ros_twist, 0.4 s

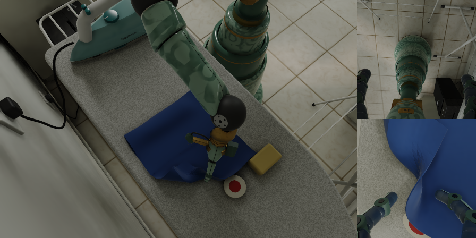R 346 -527 918, 27 -40 -88, -51 71 -48, 36, tips 0 -24 96, 0 23 96. L 357 -25 1144, 0 0 -100, 0 -100 0, 83, tips 0 50 96, 0 -49 97. Camera 383 -651 1533, -27 23 -94, 63 77 1

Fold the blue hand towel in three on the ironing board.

right_twist: {linear: {x: 0.003, y: -0.004, z: -0.001}, angular: {x: 0.12, y: 0.06, z: 0.00}}
right_gripper: {position: 0.036}
right_thumb: {thumb_x: 0.000, thumb_y: 0.000, thumb_z: 0.000}
right_index: {index_x: 0.000, index_y: 0.000, index_z: 0.000}
left_twist: {linear: {x: 0.000, y: 0.000, z: 0.000}, angular: {x: 0.00, y: 0.00, z: 0.00}}
left_gripper: {position: 0.083}
left_thumb: {thumb_x: 0.000, thumb_y: 0.000, thumb_z: 0.000}
left_index: {index_x: 0.000, index_y: 0.000, index_z: 0.000}
